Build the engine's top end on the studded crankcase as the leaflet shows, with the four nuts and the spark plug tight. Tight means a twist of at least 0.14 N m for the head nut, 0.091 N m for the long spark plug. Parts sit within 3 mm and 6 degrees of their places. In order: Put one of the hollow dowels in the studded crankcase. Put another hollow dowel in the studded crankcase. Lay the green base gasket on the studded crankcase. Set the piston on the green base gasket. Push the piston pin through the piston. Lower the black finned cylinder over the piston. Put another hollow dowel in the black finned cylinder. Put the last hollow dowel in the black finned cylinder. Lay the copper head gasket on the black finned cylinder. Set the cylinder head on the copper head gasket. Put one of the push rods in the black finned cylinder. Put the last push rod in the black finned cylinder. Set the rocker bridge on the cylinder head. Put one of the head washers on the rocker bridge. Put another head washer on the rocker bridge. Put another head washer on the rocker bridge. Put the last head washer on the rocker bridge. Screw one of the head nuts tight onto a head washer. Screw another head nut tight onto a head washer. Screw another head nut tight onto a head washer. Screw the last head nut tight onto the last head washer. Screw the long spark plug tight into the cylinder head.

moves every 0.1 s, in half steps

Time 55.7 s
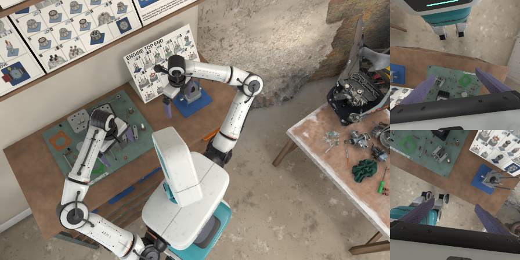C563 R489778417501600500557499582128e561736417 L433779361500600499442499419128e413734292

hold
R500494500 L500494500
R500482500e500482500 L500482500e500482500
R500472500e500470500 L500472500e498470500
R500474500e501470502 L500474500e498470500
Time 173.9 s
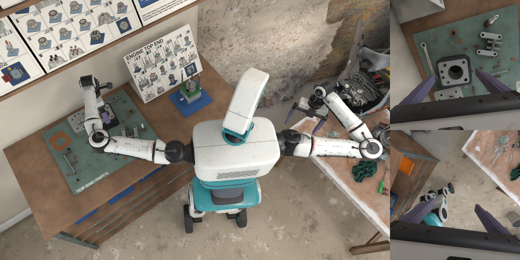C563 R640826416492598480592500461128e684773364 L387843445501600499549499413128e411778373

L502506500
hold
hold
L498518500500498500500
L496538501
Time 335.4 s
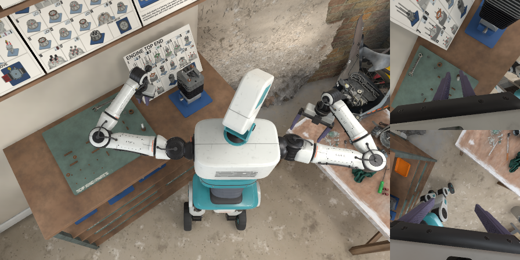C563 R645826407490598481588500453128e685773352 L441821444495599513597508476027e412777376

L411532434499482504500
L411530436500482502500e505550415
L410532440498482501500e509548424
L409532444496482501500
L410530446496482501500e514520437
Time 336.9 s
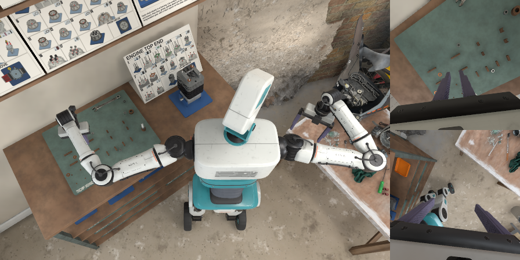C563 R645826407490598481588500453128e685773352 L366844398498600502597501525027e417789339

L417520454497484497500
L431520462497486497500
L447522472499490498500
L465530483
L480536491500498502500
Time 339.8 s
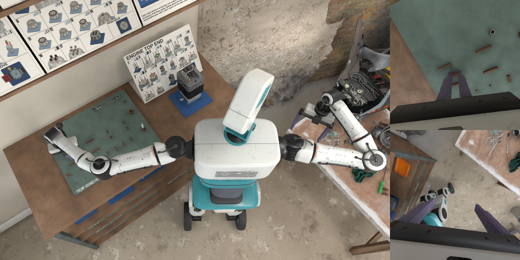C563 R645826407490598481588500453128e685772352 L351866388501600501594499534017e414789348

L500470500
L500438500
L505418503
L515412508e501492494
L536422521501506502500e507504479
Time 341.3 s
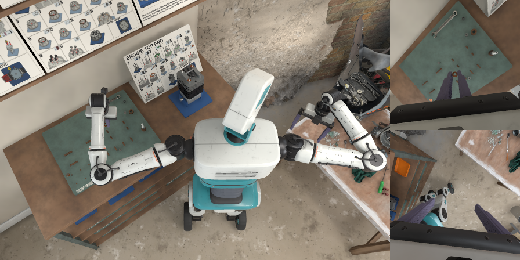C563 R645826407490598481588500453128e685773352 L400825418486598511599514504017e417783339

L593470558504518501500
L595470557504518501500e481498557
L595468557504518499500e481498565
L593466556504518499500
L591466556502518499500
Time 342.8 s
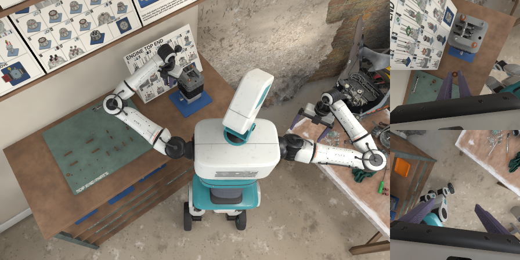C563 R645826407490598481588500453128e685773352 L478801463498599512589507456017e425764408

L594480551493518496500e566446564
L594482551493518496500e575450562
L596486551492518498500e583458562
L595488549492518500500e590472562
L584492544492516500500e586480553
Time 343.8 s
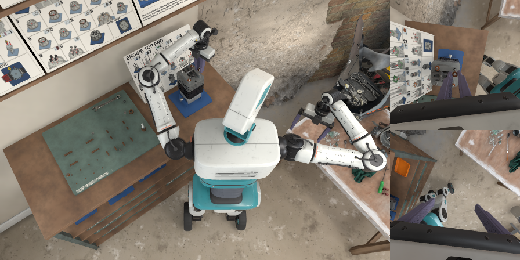C563 R645826407490598481588500453128e685773352 L514798481501600500577499436017e460748432

L501518502
L500518500
L500510498
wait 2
L500500500
hold
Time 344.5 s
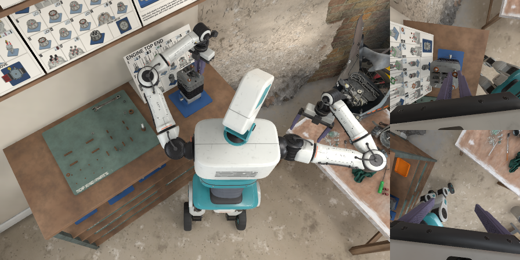C563 R645826407490598481588500453128e685773352 L514800481501600500577499436017e460749432

L500506502
L499510504
L499510504498500500500
L499510504
L501510502
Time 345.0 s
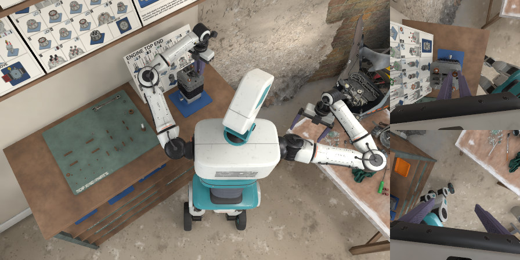C563 R645826407490598481588500453128e685773352 L514802482501600499577498436017e460751433

hold
L500504500
hold
L500504500
L500504500
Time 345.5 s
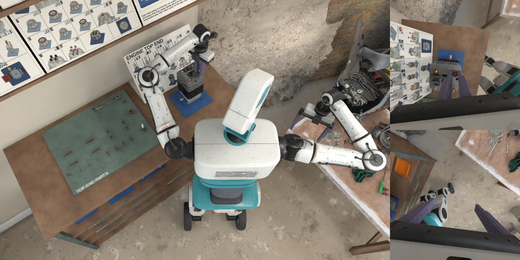C563 R645826407490598481588500453128e685773352 L514804482501600499577498436017e460751433

L500508500
L500512500
L500500500
hold
hold
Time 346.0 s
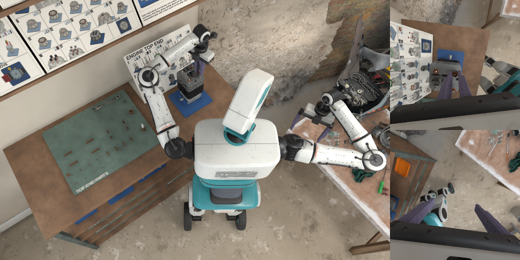C563 R645826407490598481588500453128e685773352 L514804482501600499577498436017e460751433

hold
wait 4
L498502500
L498506500
L500510500
L500516502
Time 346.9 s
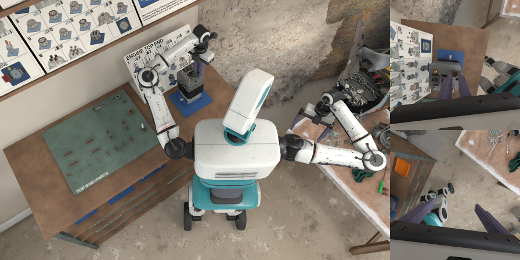C563 R645826407490598481588500453128e685773352 L514805481501600499577498436017e459751433

L500518502
L499514504
L501510504
L501510504
hold
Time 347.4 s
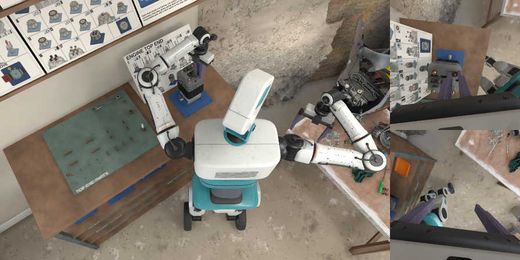C563 R645826407490598481588500453128e685773352 L514807482501600499577499436017e459753433

L500502502
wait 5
L501500502500500500515
L500498502500500500509
hold
L500494502
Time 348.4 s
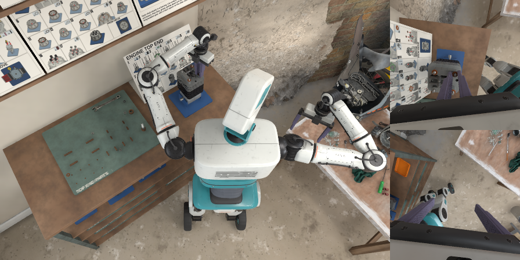C563 R645826407490598481588500453128e685773352 L514807482501600499577498436017e459752433

L499480504
L500466502
L500474498
hold
hold
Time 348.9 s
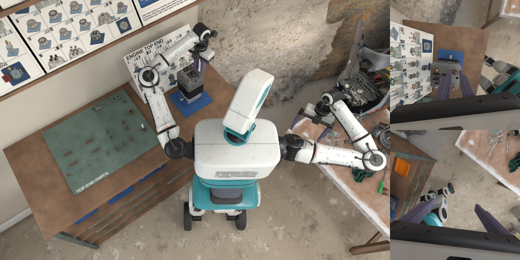C563 R645826407490598481588500453128e685773352 L514801482501600499577499436026e460750433

hold
L489480493502500500500
L475464483504502501500
L449476464506506500500
L424498448508508500500
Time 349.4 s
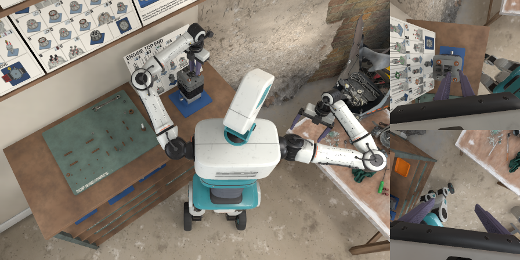C563 R645826407490598481588500453128e685773352 L506797476501600503575501434026e454749429

L411508443508508500500
L409510444508508502500
L411514443507508504500
L412516441507508504504
L410520438507508506500e430534418
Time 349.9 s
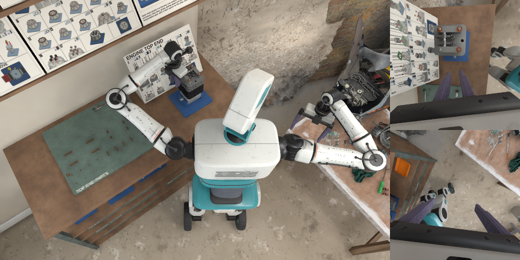C563 R645826407490598481588500453128e685773352 L481800461499599512570509429026e429756410

L408524438504508507500e439534415
L411524436502506507500
L410522438502506507505
L410522438502508507500
L410524440502508509497
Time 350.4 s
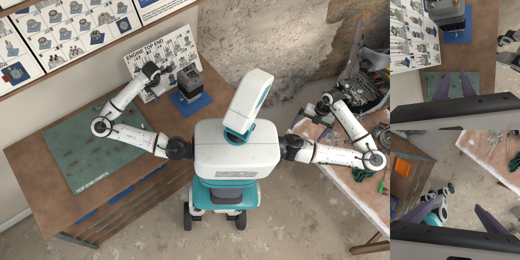C563 R645826407490598481588500453128e685773352 L457807444495598517564516425031e414769386

L412526441499508510500
L412528441498506510500
L412530441496506507500
L412530441496506507500
L412526439496508507500
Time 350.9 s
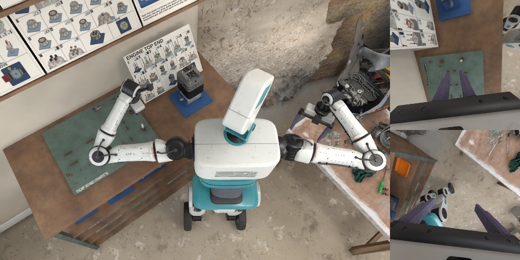C563 R645826407490598481588500453128e685773352 L433815428489598516558520421028e412785361

L413526435496508507500e519538416
L415528437495506505500e523522409
L414530439493506504500e526500412
L414530441491506504500e528482420
L414528439493508504500e534466424
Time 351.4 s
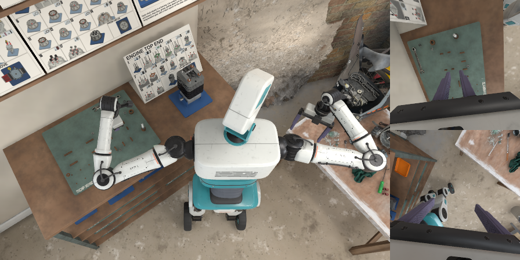C563 R645826407490598481588500453128e685773352 L409822412487599511551516416028e418789337

Re500500500 L414530439493508502500e535458428
L415532437493506502500e531456442
L416530440492506500500e527470459
L416532440492508498500e514486479
L419536438493508496500e510500486
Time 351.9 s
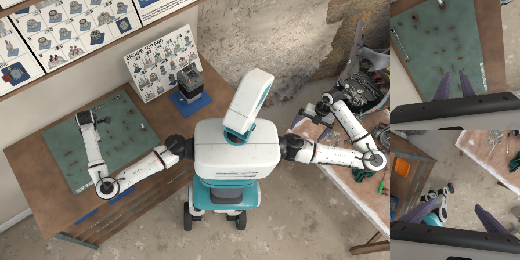C563 R645826407490598481588500453128e685773352 L386831395489599505545510411028e425780324

L419536436493508496500e506498491
L421536439493508496500e500502500
L422532441495508497500e491506510
L420534443495508495500
L420536443496508493500
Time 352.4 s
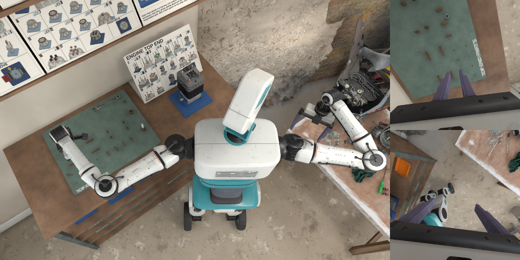C563 R645826407490598481588500453128e685773352 L364841378495600501539503408028e424781325

L425534446496506493500
L430530451498506493500
L443528463497506495500
L459528475497506495500
L475532485
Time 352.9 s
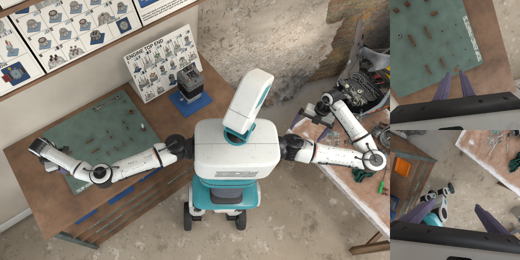C563 R645826407490598481588500453128e685773352 L349849366502600499534498406028e418781337

L485536492e497516514
L493536496e499518504
L498532500
L501520502
hold
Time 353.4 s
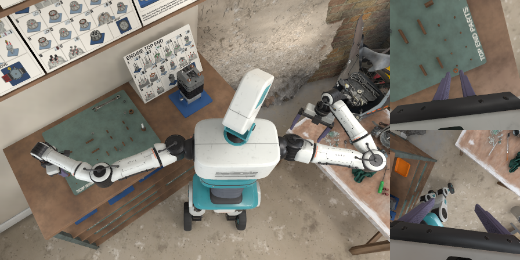C563 R645826407490598481588500453128e685773352 L347857366501600498534498406028e417784338

hold
hold
L499520496502500500500
L500538494
L500538494
L500530500
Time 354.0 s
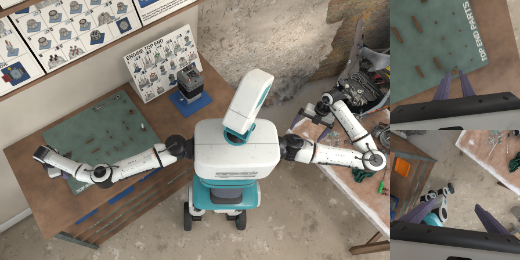C563 R645826407490598481588500453128e685773352 L347862365501600499534499406028e417786338

L500522500
L500516498
hold
hold
L500504500500498500500
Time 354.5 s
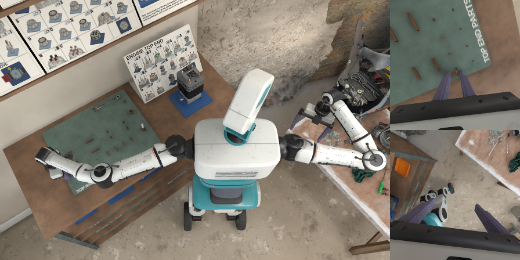C563 R645826407490598481588500453128e685773352 L347866365501600499534499406028e417786339

L500504500500498500472
hold
hold
hold
L500504500
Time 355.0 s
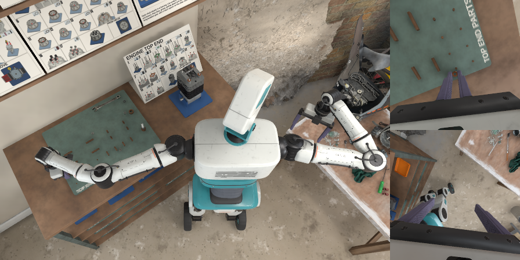C563 R645826407490598481588500453128e685773352 L347866365501600499535499406017e417786338

hold
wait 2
L500472502
L501442502
L506424501e508480485
L515420506e509482480
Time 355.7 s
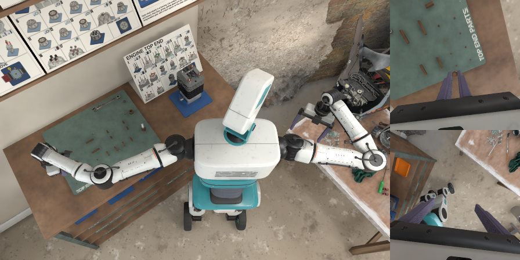C563 R645826407490598481588500453128e685773352 L348853365500600500534500406017e418783337

L534428519500500502500e516484469
L555442536501500504500
L570458549501500504500
L580470557501500504500
L583478562503500505500e518502471
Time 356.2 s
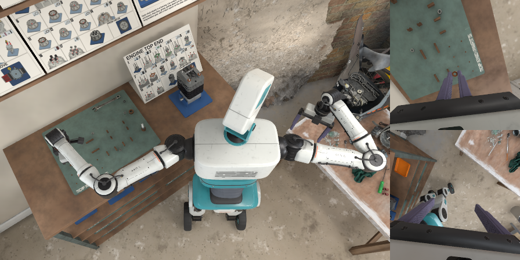C563 R645826407490598481588500453128e685773352 L365840377494600500534502406017e424780326

L585478565503500503500e513506481
L585478563503500503500
L586478561503500503500
L585478563506500501500
L585478565506500501500e494502509
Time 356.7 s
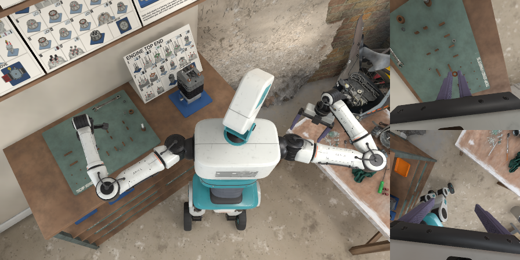C563 R645826407490598481588500453128e685773352 L388834394490599503534507406017e426779323

L585478565504500501500e487504517
L585474565504500501500e481506526
L585472565504500499500
L585472565505500497500
L585474565505502497500
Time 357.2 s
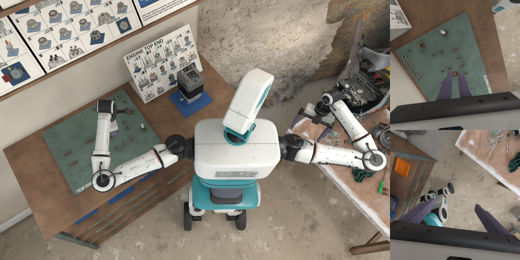C563 R645826407490598481588500453128e685773352 L411827411489599507534511407017e421779331

L584474567505502497500
L582474566
L578474567503500497500
L578476567
L577474569501500494500
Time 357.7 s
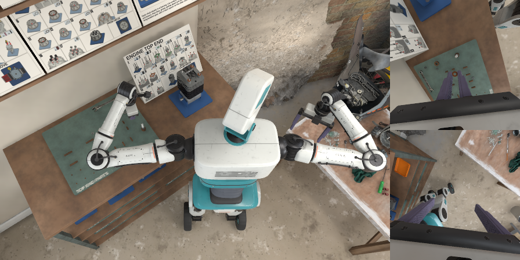C563 R645826407490598481588500453128e685773352 L433820429491599510534512407017e413778354

L577474571501500494500
L577472571501500494500
L577472571499500496500
L575472570499500496500e521496621
L573472572499500496500e528486608
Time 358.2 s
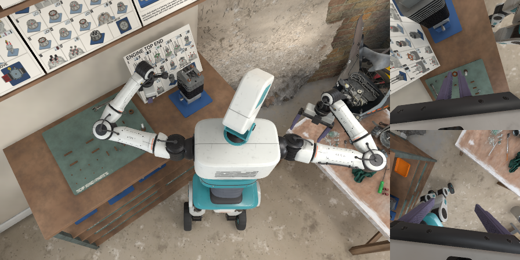C563 R645826407490598481588500453128e685773352 L454812448496600508535509407017e414779387

L571472571497500495500e537470600
L573470572497500495500e542458589
L575470572497500495500e546446578
L573470570497500495500e553438569
L571470569497502497500e560438565
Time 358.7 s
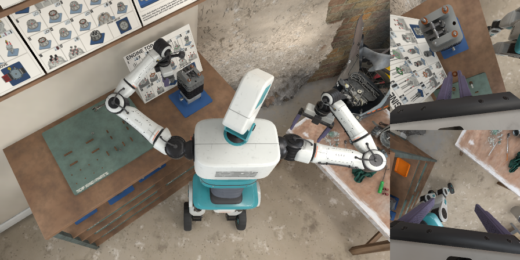C563 R645826407490598481588500453128e685773352 L474804467499600503535503407017e426767411

L573470572496502499500e568434558
L571472571497500497500e576432552
L561476563497500497500e570450542
L547482549e561470538
L532492535500500498500e542480523
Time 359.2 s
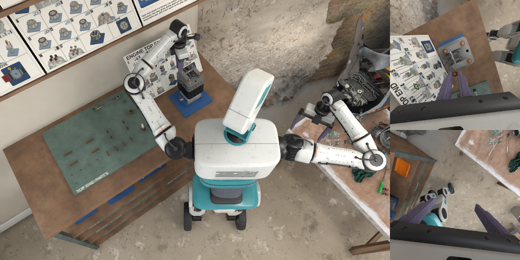C563 R645826407490598481588500453128e685773352 L490798483500600499535499406017e446752425

L519500521500500500500e526486511
L508506510e511496505
L503512505e500504502
L498516501e494506500
L498516501
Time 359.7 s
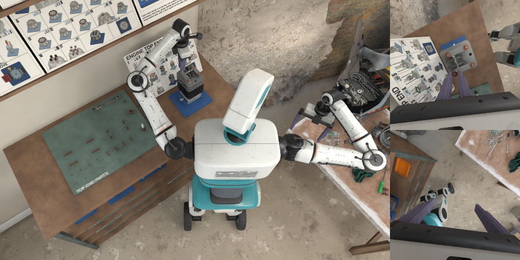C563 R645826407490598481588500453128e685773352 L492800486500600499535499406017e449751427

L500512500
hold
L500500500
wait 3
L499502498
L497504497
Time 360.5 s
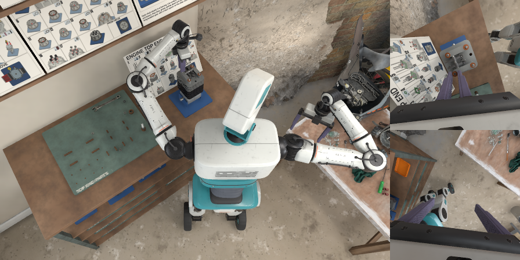C563 R645826407490598481588500453128e685773352 L492801486500600499535499406017e448752427

L497506497
L499508498
L500506500
L500504500
L500504500
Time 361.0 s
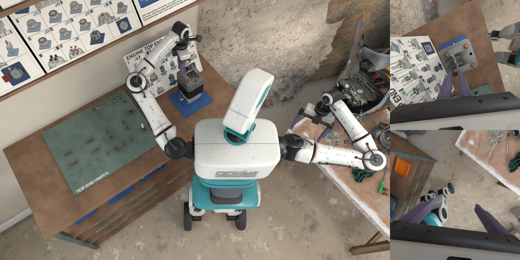C563 R645826407490598481588500453128e685773352 L491803485500600499535499406017e448752427

L500504500
L500504500
hold
L498504500
L498508500
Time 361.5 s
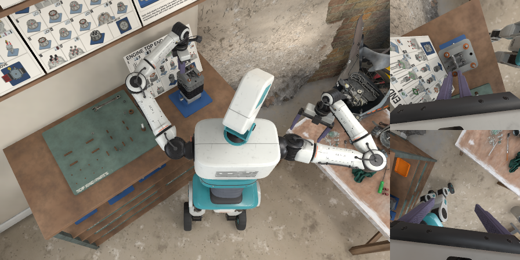C563 R645826407490598481588500453128e685773352 L491804485500600499535499406017e447753427

L498510500
L500512502
L500512500
L500512500
hold
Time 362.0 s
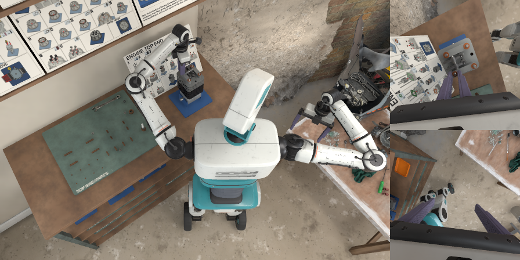C563 R645826407490598481588500453128e685773352 L491807485500600499535499406017e446754427

L500504500
hold
hold
L500500500
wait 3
L500500500500500500515
L500500502500500500509
L498500501
hold
hold
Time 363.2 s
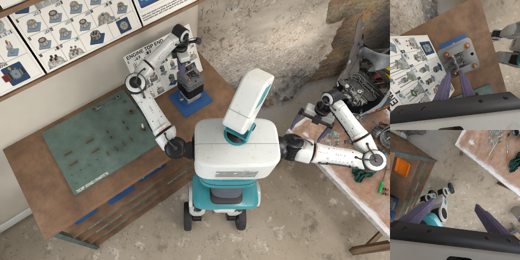C563 R645826407490598481588500453128e685773352 L491807485500600499535499406026e446754427

hold
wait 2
L500492498
L500476498
L502468499
hold
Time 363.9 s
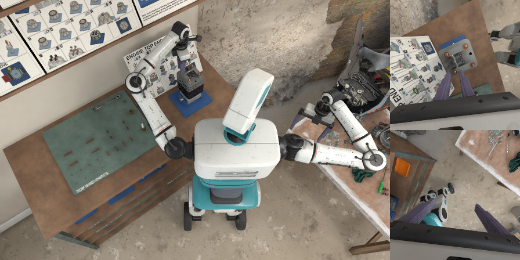C563 R645826407490598481588500453128e685773352 L491802485501600499535499406026e447752427

L500494500
L498500501
hold
L497494497
L490474489
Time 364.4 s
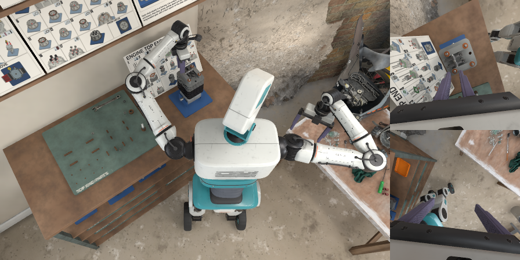C563 R645826407490598481588500453128e685773352 L491801485500600499535499406026e447752426

L477470476
L456500452498498500500
L440530435
L433542430
L433546430500498500500
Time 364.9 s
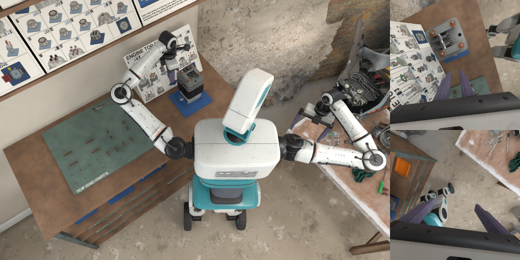C563 R645826407490598481588500453128e685773352 L477804470501600499536499407026e433756415

L433554438
L433560448
L430564460498498500500
L427566471e464534439
L421566484
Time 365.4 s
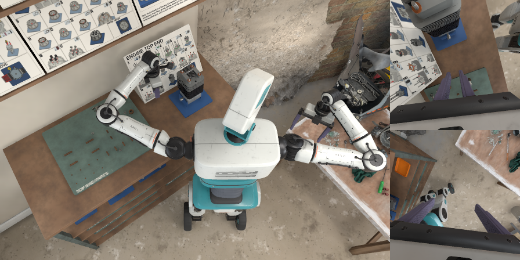C563 R645826407490598481588500453128e685773352 L457821459501600499538499407026e419767397

L418562500500498500500
L415558511
L413554519
L411550527500498502500
L411546533
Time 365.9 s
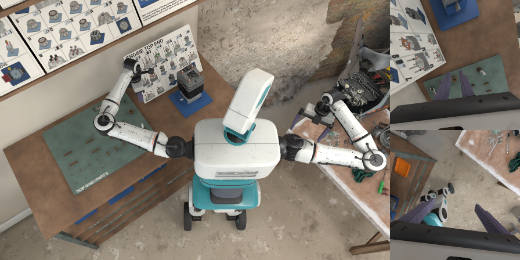C563 R645826407490598481588500453128e685773352 L434837463501600498539498408026e415774390

L412542538
L414538540
L418534539502498500500
L428530533
L446528526e510500525
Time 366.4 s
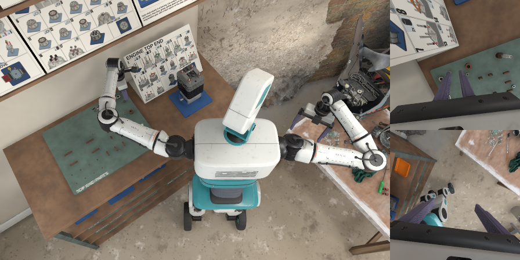C563 R645826407490598481588500453128e685773352 L412846473502600498540498408026e417776397

L463526517e509496523
L479528511e505504514
L490534508
L497536503
L502530500
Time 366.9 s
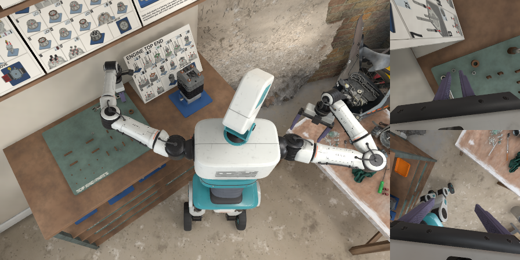C563 R645826407490598481588500453128e685773352 L408855475501600499540498408026e419777401

L502516500
L500504500
hold
hold
L499516506500496500500
L498532510500494500500
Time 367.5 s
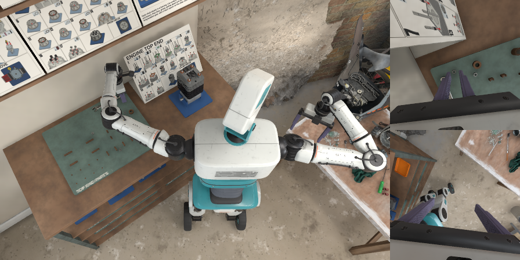C563 R645826407490598481588500453128e685773352 L408859475501600499542499409026e419778401

L498536508
L499528504
L500520500
L500514500
hold
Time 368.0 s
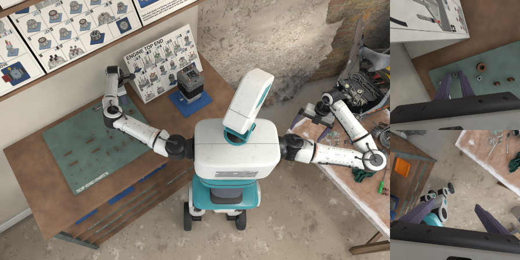C563 R645826407490598481588500453128e685773352 L407865476501600499542498409026e420781403

hold
L502500500502500500474
hold
hold
hold
